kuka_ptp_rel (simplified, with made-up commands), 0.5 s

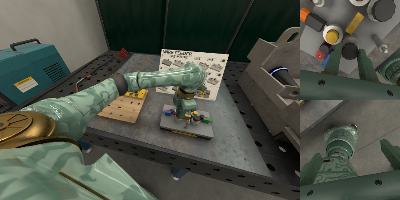R joints 135 50 -89 124 -98 126 -147, 334 -195 333, 0 0 -100, 0 -100 0, 110. L joints 79 26 -69 99 123 -131 -111, 483 104 106, 0 0 -100, -73 -68 0, 30. Torso joints 308. Base. Head 35 44. Camera 145 47 497, 59 41 -70, 57 -82 0

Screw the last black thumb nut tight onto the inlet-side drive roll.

R: PTP_REL {A1 0.21, A2 -0.05, A3 0.05, A4 -0.14, A5 0.05, A6 0.20, A7 -0.14}
L: PTP_REL {A1 -5.66, A2 -2.51, A3 7.87, A4 0.20, A5 2.71, A6 -11.33, A7 -38.82}
L: GRIP(24.6)
SET_torso({t1 -1.3})
